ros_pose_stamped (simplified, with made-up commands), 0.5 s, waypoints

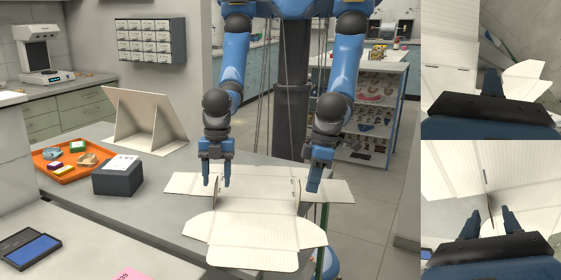R 710 -140 67, 10 1 -99, -14 99 0, 49. L 679 117 64, 13 -14 -98, 98 15 11, 0. Base. Camera 1575 103 526, -90 -27 -35, -28 96 -2
right_pose: {position: {x: 0.7103, y: -0.1404, z: 0.0672}, orientation: {x: -0.070, y: 0.996, z: 0.003, w: 0.051}}
right_gripper: {position: 0.0485}
left_pose: {position: {x: 0.6791, y: 0.1166, z: 0.0643}, orientation: {x: 0.652, y: 0.752, z: -0.010, w: 0.093}}
left_gripper: {position: 0.0000}
base: {forward: 0.0000, left: 0.0000, turn_left: 0.000}

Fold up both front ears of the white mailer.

right_pose: {position: {x: 0.7107, y: -0.1404, z: 0.1771}, orientation: {x: -0.071, y: 0.996, z: 0.003, w: 0.051}}
left_pose: {position: {x: 0.6793, y: 0.1165, z: 0.1738}, orientation: {x: 0.652, y: 0.752, z: -0.010, w: 0.093}}
left_gripper: {position: 0.0012}
